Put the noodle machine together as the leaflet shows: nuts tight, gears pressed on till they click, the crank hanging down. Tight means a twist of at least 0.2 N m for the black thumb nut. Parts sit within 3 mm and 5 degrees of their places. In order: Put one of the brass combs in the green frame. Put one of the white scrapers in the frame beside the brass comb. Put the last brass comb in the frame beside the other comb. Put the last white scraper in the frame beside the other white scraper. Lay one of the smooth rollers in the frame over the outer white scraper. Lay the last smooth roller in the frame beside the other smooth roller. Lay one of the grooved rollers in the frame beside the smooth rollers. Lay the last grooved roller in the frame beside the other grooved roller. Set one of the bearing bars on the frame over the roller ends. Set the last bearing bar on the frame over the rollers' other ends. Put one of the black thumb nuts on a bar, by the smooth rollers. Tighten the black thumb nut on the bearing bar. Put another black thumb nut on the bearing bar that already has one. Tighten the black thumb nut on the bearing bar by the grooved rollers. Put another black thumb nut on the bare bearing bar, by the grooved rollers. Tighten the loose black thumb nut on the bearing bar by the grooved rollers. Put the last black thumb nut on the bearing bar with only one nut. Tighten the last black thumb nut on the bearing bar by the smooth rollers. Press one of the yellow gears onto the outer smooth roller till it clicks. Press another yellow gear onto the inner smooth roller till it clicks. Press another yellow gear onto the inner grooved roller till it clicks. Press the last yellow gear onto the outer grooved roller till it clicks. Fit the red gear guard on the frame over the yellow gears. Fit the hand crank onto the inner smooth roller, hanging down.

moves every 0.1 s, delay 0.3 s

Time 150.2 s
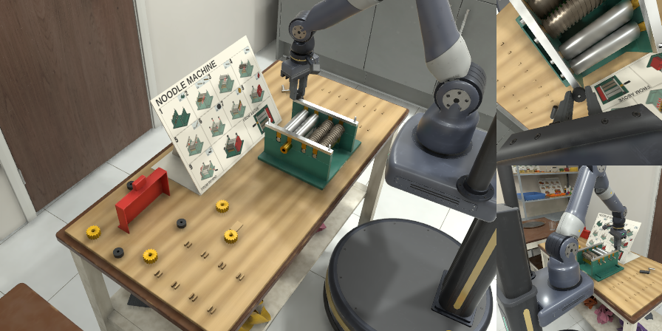C543 R544724563500600500423500437025e598605537

R501501500500555500500
R501501500500558500500
R501501500500559500500
R501501500500558500500
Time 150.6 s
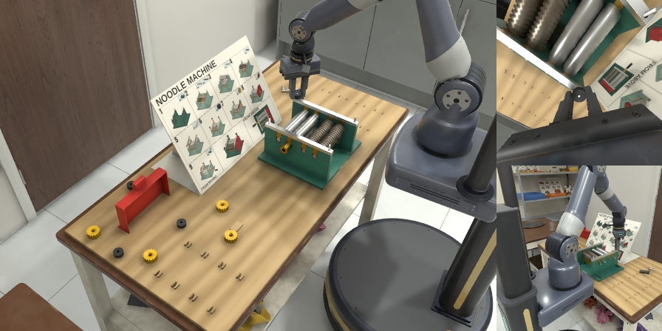C543 R544724563500600500401500486025e598605537

R501501500500558500500
R501501500500559500500
R501501500500559500500
R501501499500558500500
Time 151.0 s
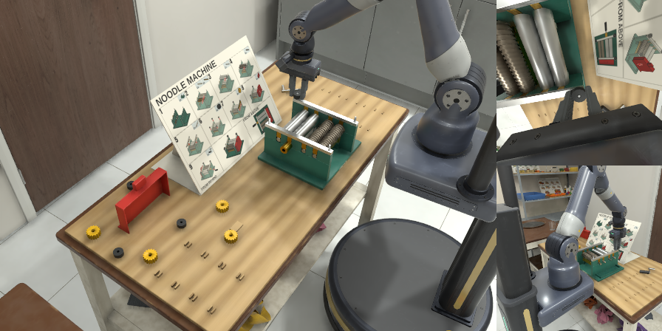C543 R545724563500600500425500566025e598605537

R501501499500558500500
R500501499500557500500
R500501499500558500500
R500501500500559500500
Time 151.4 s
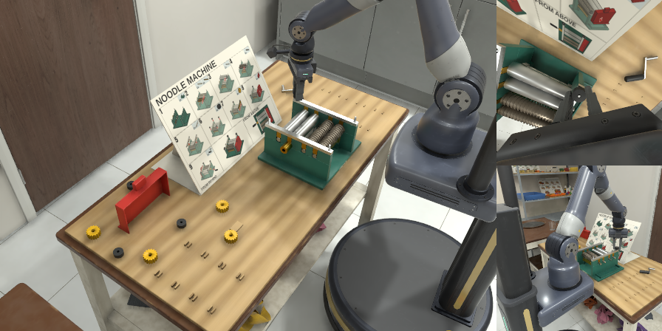C543 R545724563500600500503500600025e598605537

R500501500500558500500
R500501500500558501500
R501501500500558500500
R501501500500558500500
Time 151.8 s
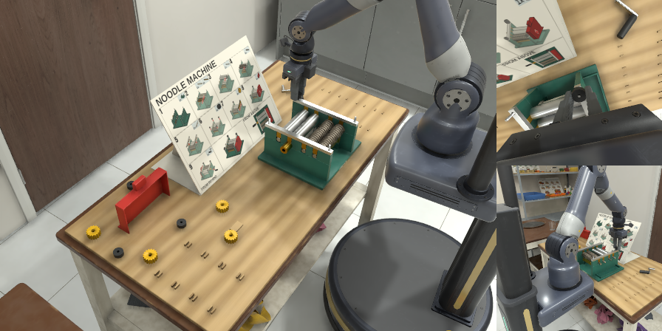C543 R545724563500600500584500554025e598605537

R501501500500558500500
R501501500500559500500
R501501500500559500500
R501501500500558500500
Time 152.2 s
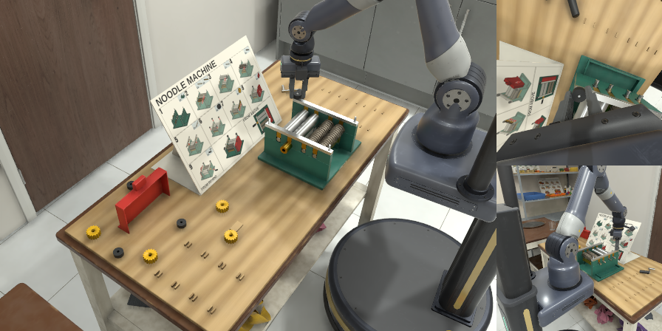C543 R544724562500600500598500481025e598605537

R501501500500558500500
R501501500500555500500
R501501500500550500500
R501501500500540500500
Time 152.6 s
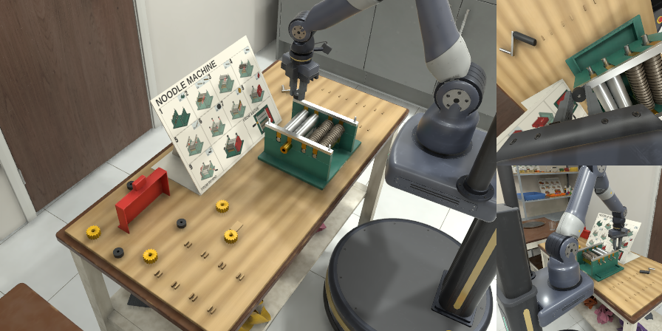C543 R544724563500600500549500413025e598605537

R501501500500528500500
R501501500500515500500
hold
hold
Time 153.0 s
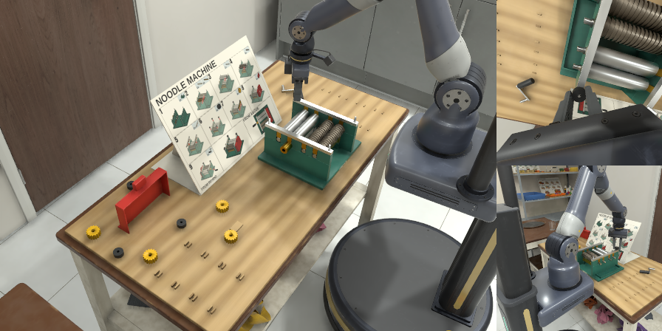C543 R544724563500600500485500401025e598605537

R501501500500500500515
R501501500500500500507
hold
hold
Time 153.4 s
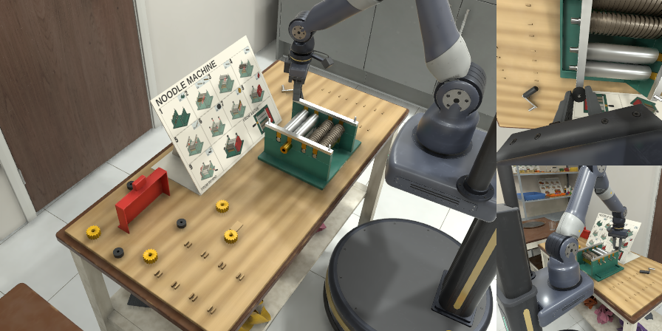C543 R544724563500600500477500403027e598605537

R501499500500497500500
R501499500500483500500
R501499500500467500500
R501500500500454500500
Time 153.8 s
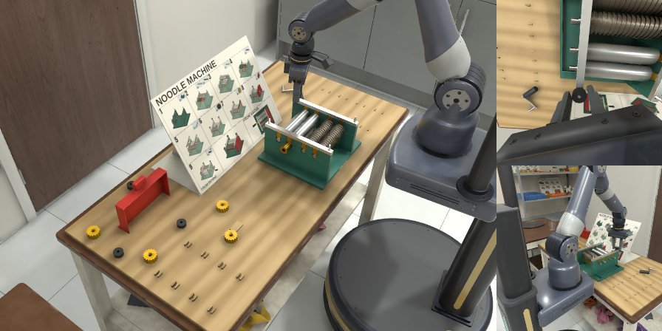C543 R544724563500600500477500403032e598605537

R501500500500447500500
R501499500500444500500
R501499500500444500500
R501499500500443500500
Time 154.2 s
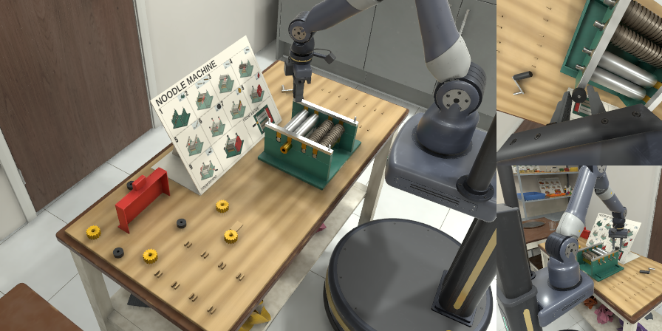C543 R545724563500600500531500405032e598605537

R501499500500443500500
R501499500499444500500
R501500500499445500500
R500500501500444501500
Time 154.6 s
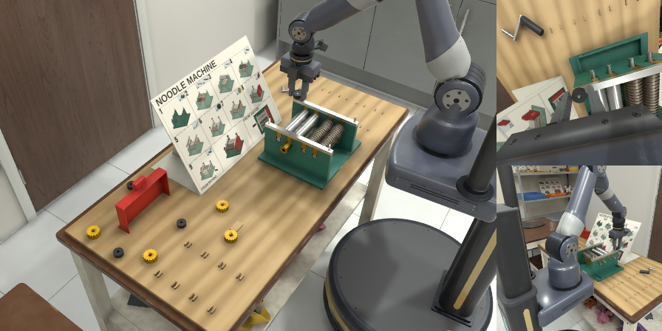C543 R545724562500600500592500460032e598605537

R500499500500444501500
R501499500500444500500
R501500500500444500500
R500500500500444500500
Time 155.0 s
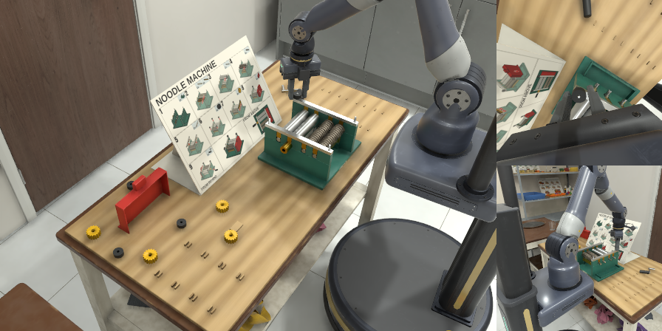C543 R545724563500600500591501542032e598605537

R500499500500444500500
R501499500501444500500
R501499500500444500500
R501500500500443500500
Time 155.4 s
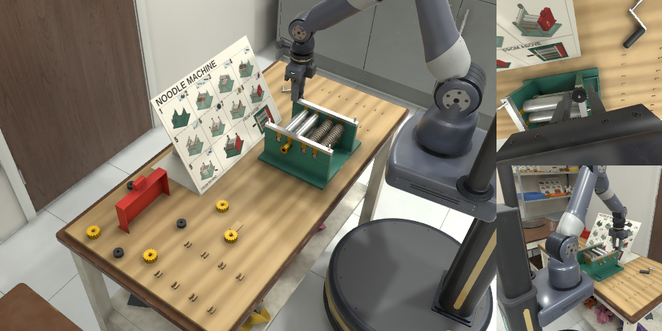C543 R544724563500600499528501596032e598605537

R501500500500445501500
R501500500500444501500
R501499500500444500500
R501499500501444500500
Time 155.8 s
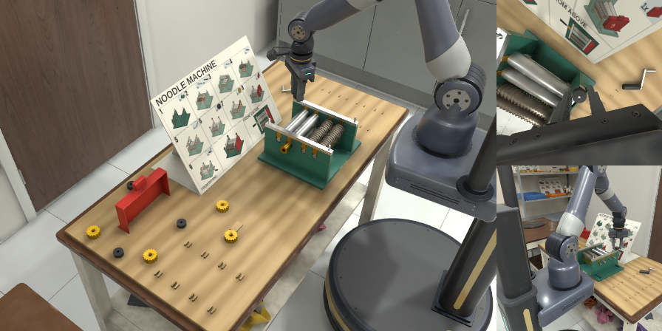C543 R544724563500600500447500585032e598605537

R501499500500445500500
R501499500500447500500
R501500501500452500500
R501500500500463500500
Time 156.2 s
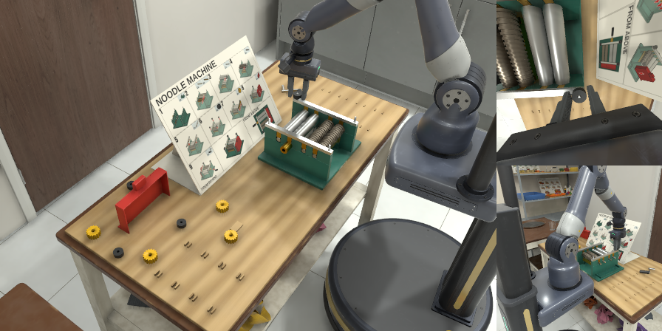C543 R544724563500600500401500517032e598605537

R501500500500474501468
R501499500500486501500
R501499500
hold
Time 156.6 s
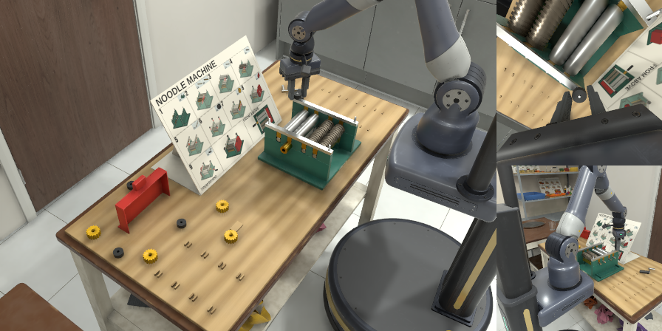C543 R544724563500600500411500455032e598605537

R500499500500503500500
R501499500500518500500
R501499500500534500500
R501499500500546500500
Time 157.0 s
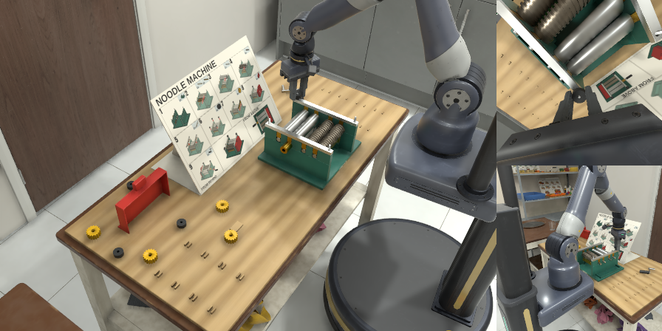C543 R544724563500600500415500448025e598605537

R501499500500553500500
R501499500500556500500
R501499500500556500500
R501499500499555500500
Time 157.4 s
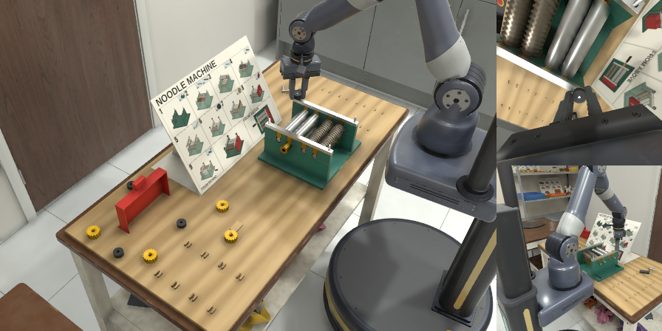C543 R544724563500600500400500500025e598605537

R501499501499555500500
R501499501500557500500
R501499501500557499500
R501499501499556500500
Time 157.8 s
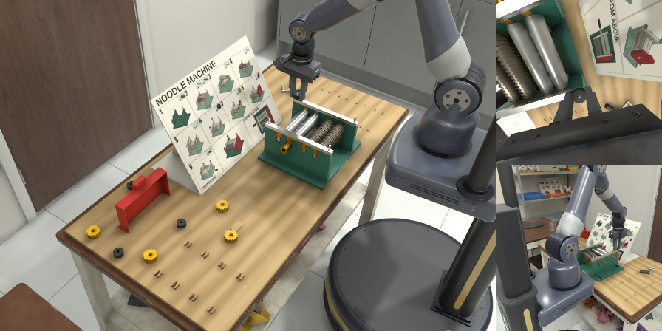C543 R544724563499600500433500574025e598605537

R501499500499556500500
R501499500500556500500
R502499500500556500500
R501499500499556500500
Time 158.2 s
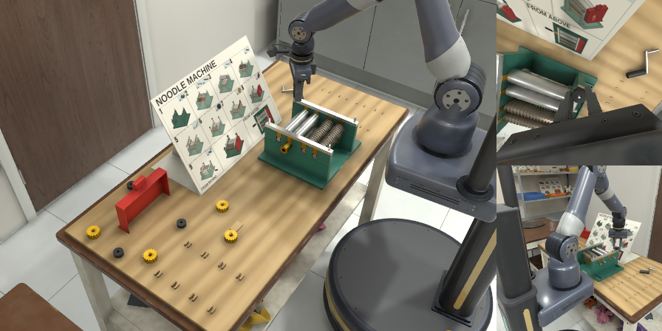C543 R544724563500600500512500599025e598605537

R501499500499556500500
R501499500500556500500
R501500500500557500500
R501499500500556500500
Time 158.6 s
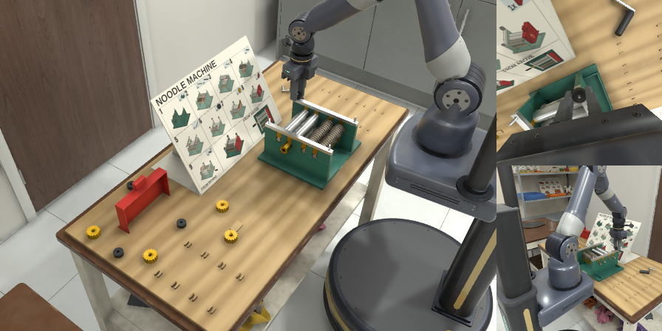C543 R544724563500600500582500557025e598605537

R501499500500556500500
R501499500500556500500
R501499500500557500500
R501499500500556500500
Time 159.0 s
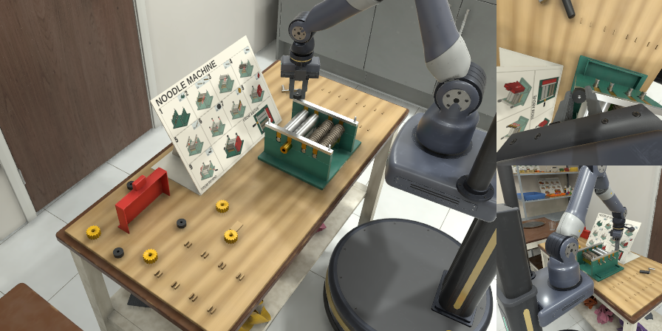C543 R545724563500600500597500476025e598605537

R501499500500555500500
R501499500500553500500
R501499500500548500500
R501499500500537500500
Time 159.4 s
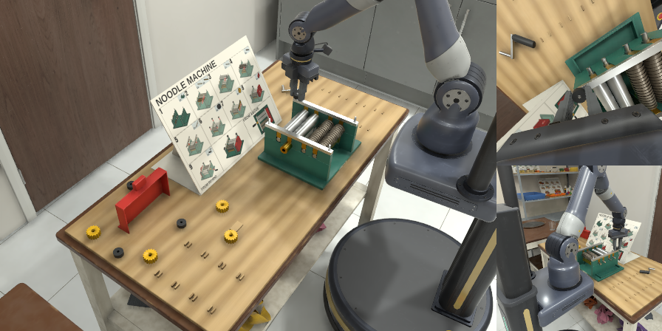C543 R545724563500600500546500411025e598605537

R501499500500526500500
R500499500500514500500
hold
hold
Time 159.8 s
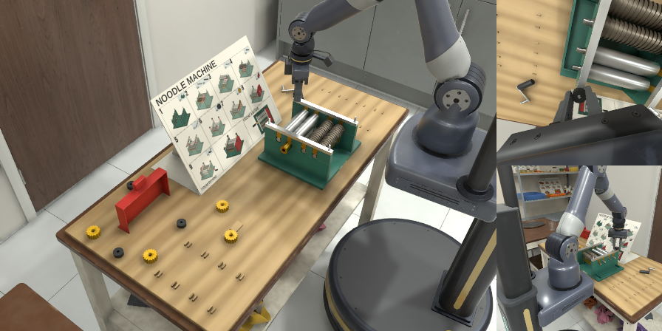C543 R545724563500600500484500401025e598605537

R501499500500500500515
R501499500500500500507
hold
hold
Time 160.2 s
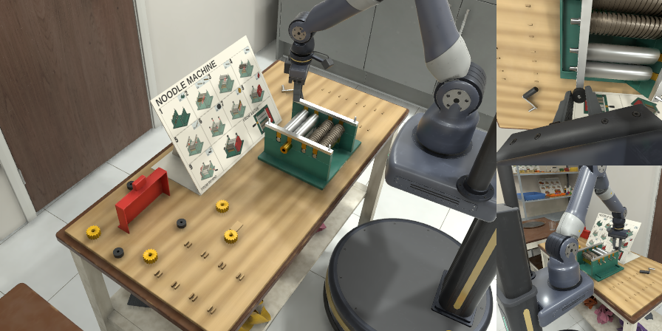C543 R545724563500600500476500403025e598605537

R501500500500497500500
R501500500500482500500
R501499500500465500500
R501499500500453501500
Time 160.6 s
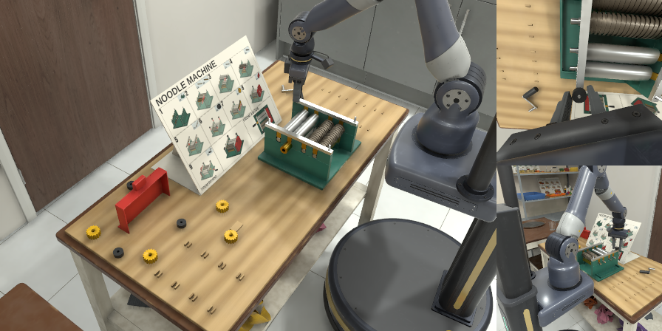C543 R545724563500600500477500403032e598605537

R500499500500447501500
R501499501500444500500
R501499500500443500500
R501500500500444500500
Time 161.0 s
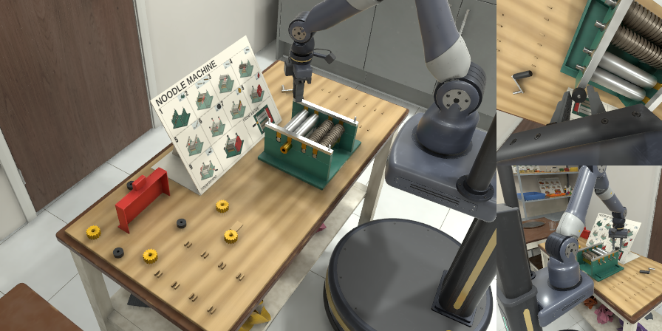C543 R545724563499600500531500405032e598605537

R500500500500443500500
R500499500500444500500
R501499500500443500500
R501499500500443500500
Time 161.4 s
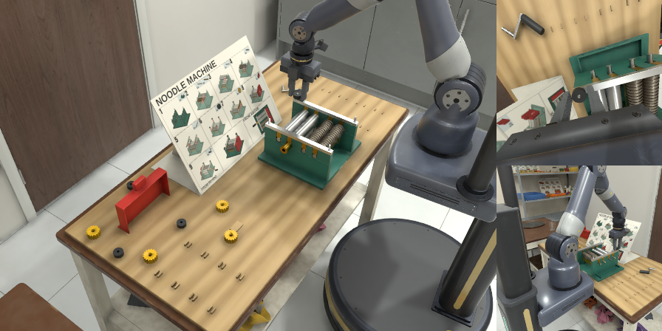C543 R544724563500600500596500471032e598605537

R501500500500443500500
R501499500500443500500
R501499500500443500500
R501499500500443500500
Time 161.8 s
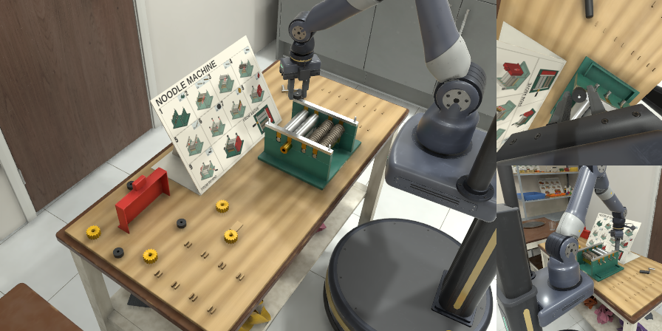C543 R544724563500600500590500544032e598605537

R501500500500443500500
R500500500500443500500
R500499500500443500500
R501499500500443500500
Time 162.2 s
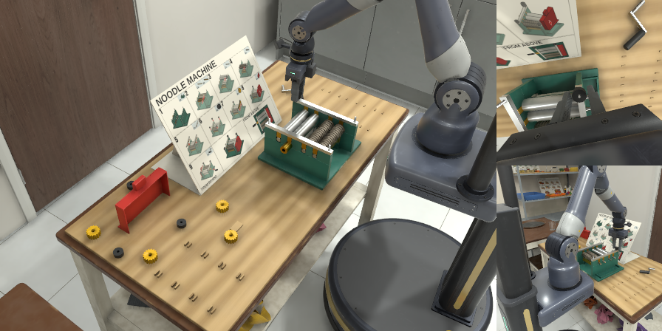C543 R545724563500600500525500597032e598605537

R501499501500444501500
R501500501500447501500
R501500500500451500500
R501500500500462500500
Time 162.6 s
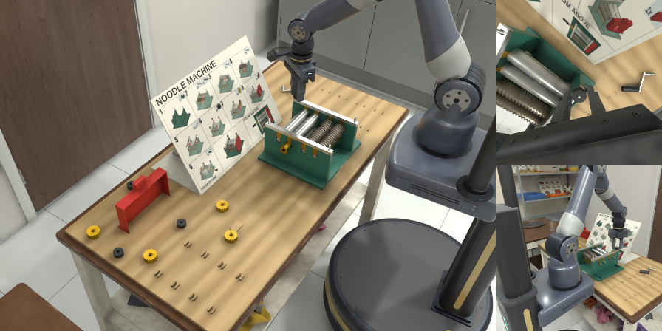C543 R544724563500600500443500582032e598605537

R501499500500474500468
R502499500500487500500
hold
hold
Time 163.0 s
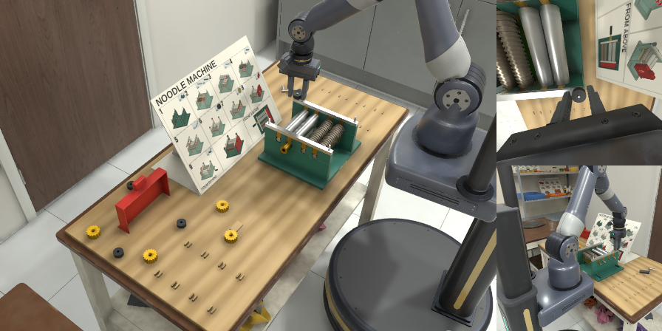C543 R544724563500600500405500531032e598605537

R501500500500503500500
R501500500500517500500
R501500500500534500500
R501500499500547500500
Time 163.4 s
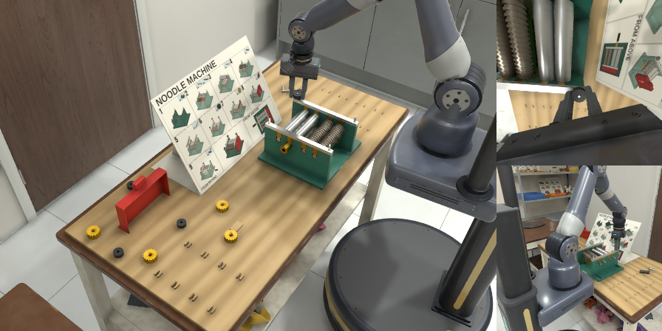C543 R544724563500600500403500524025e598605537

R501499499500553500500
R501499500500556500500
R501499500500557500500
R501500500500557500500
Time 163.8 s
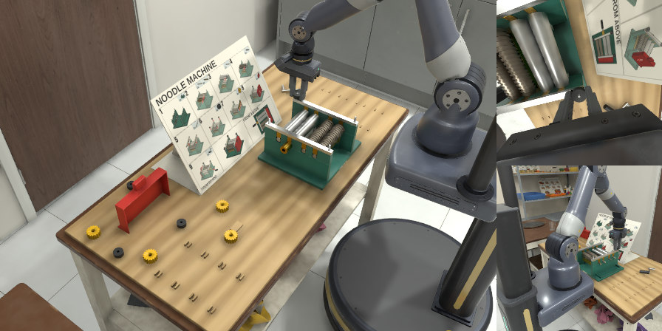C543 R545724563500600500430500571025e598605537

R501500500500557500500
R501500500500557500500
R501499500500557500500
R501499500500556500500
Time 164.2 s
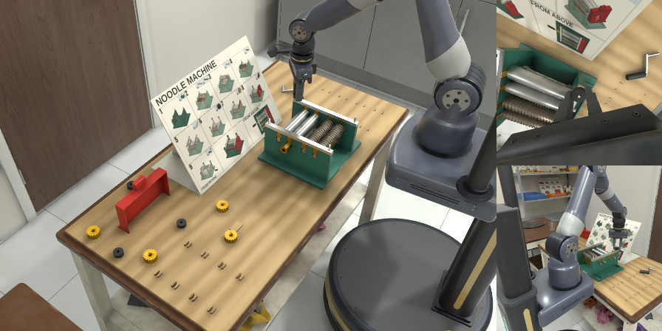C543 R545724563500600500507500600025e598605537

R501500500500557500500
R501500500499557500500
R501500501499557500500
R501500501499557500500
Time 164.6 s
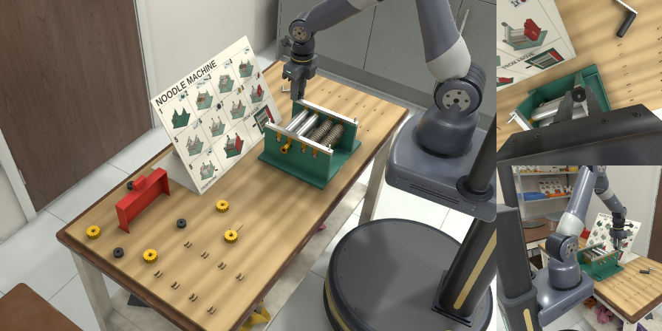C543 R545724563500600500580500559025e598605537

R501500501500558500500
R501500501500557500500
R502500500500557500500
R502500500500556500500
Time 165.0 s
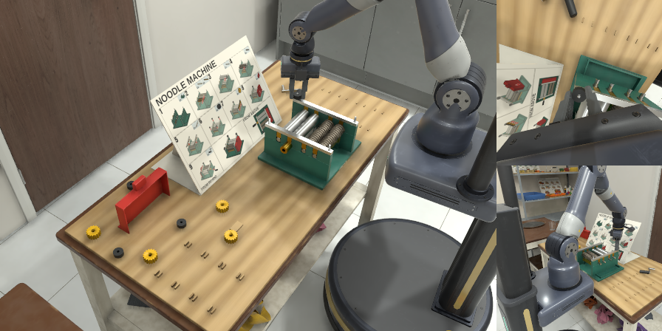C543 R544724562500600500598500478025e598605537

R502500500500556500500
R502500500500554500500
R502500500500549500500
R502500500500538500500
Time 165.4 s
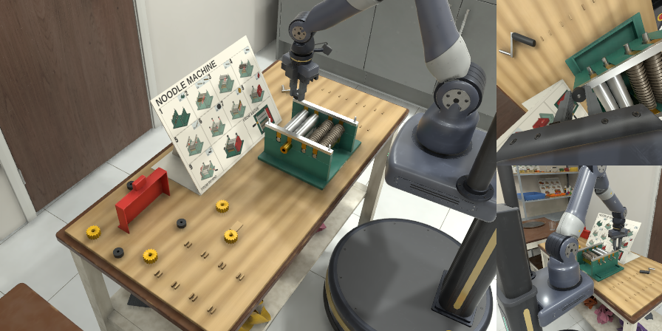C543 R544724563499600500548500412025e598605537

R502500500500527500500
R502499500500514500500
hold
hold
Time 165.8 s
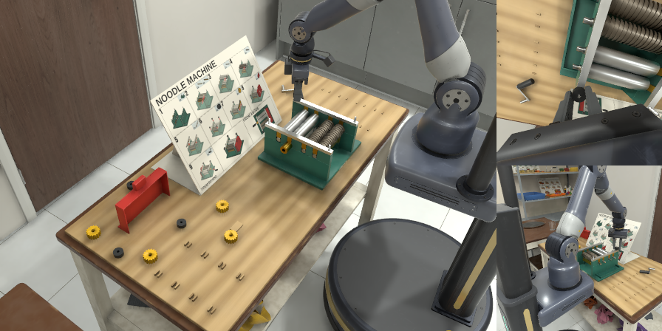C543 R544724563500600500484500401025e598605537

R502499500499500500514
R502499500499500500507
R501499500500499500500
hold
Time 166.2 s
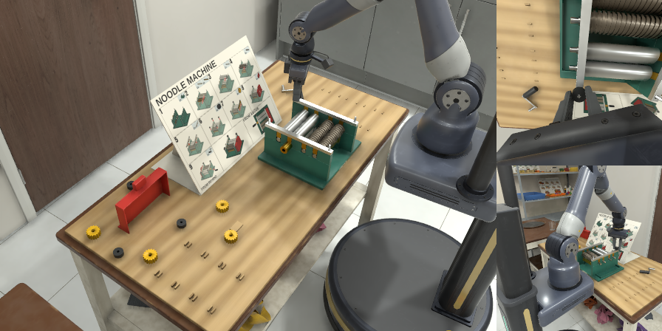C543 R544724563499600500476500403025e598605537

R500500500500497500500
R501500500500483500500
R501499500500466500500
R500499500500453500500
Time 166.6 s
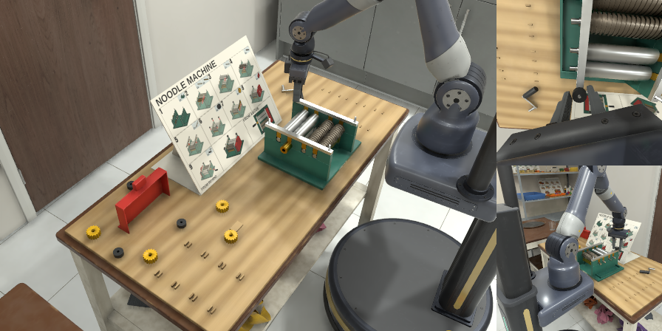C543 R545724563500600500477500403032e598605537

R500499500500446500500
R501499500500444500500
R501499500500443500500
R501500500500443500500
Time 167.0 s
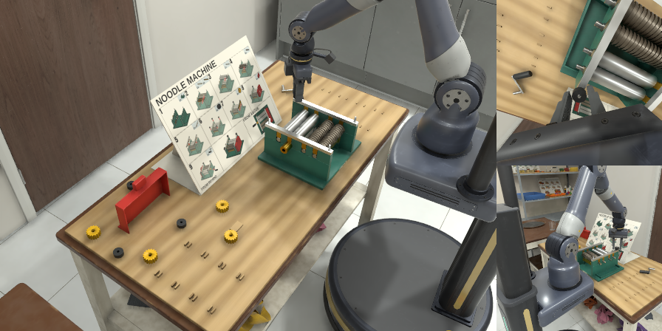C543 R544724563500600500532500405032e598605537

R501500500500443500500
R501499500500444500500
R501499500500443500500
R501499500499444500500
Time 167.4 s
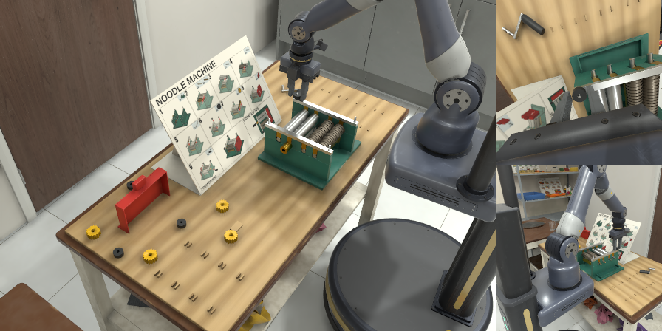C543 R544724563500600500592500462032e598605537

R500500500499443500500
R500500501500444501500
R501500500500443501500
R502499500500443500500
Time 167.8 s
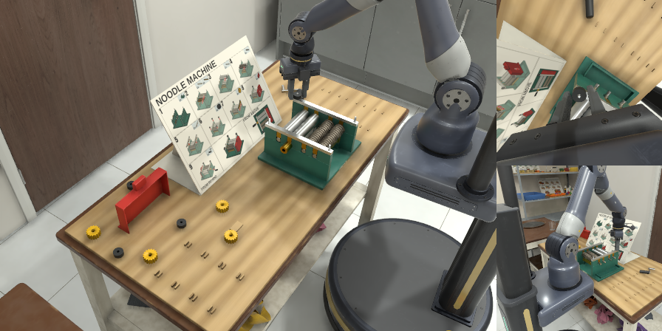C543 R544724563500600500590500545032e598605537

R501499500501443500500
R500499500501443500500
R501500500500444500500
R501500500500443500500
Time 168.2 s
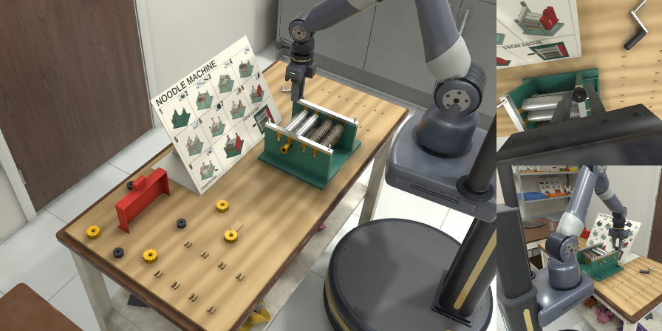C543 R544724563500600500514500599032e598605537

R501499500500443500500
R501499500500446500500
R501500500500452500500
R501500500500462500500
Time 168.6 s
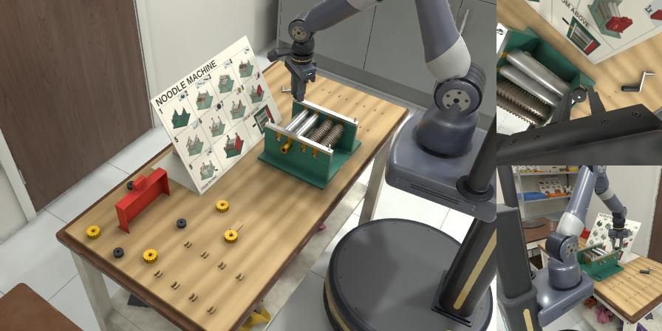C543 R544724563500600500443500582032e598605537

R501499500500473500468
R501499500500486500500
hold
R501499500
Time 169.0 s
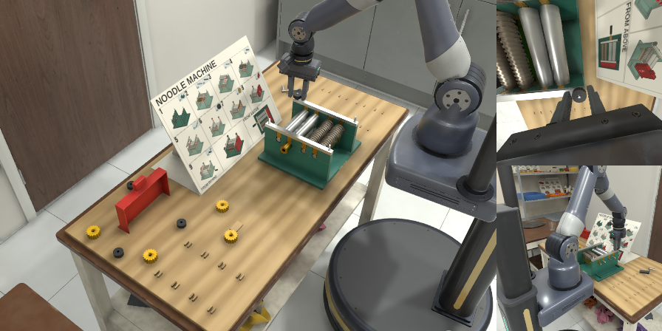C543 R544724563500600500405500531030e598605537

R501499500500503500500
R501499500500516500500
R501499500500532500500
R501499500500544500500
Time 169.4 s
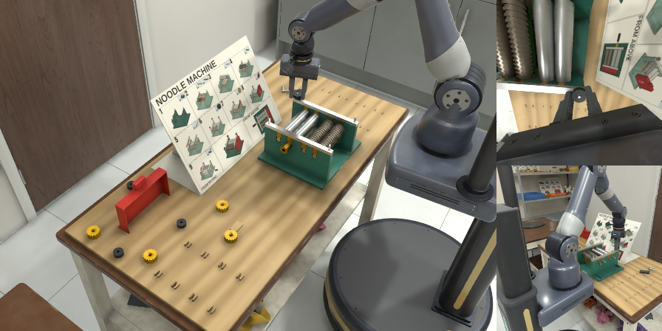C543 R544724563500600500403500524025e598605537

R501499500500550500500
R501499500500553500500
R500499500500554500500
R500499500500554500500
